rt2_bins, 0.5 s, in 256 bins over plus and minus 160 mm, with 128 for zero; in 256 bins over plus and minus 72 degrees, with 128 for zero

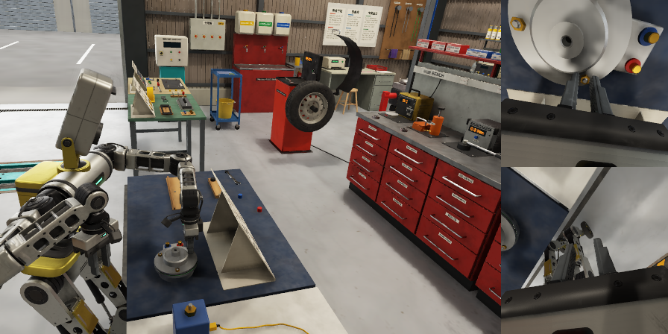R 263 -333 231, 0 0 -100, -35 -94 0, 29. L 438 -18 70, 0 0 -100, -31 95 0, 18. Base. Camera 657 -1073 886, -2 91 -41, 100 5 6

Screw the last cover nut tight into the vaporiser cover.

0 128 128 128 128 128 128 187 128 128 128 128 128 170 212 128 128 128
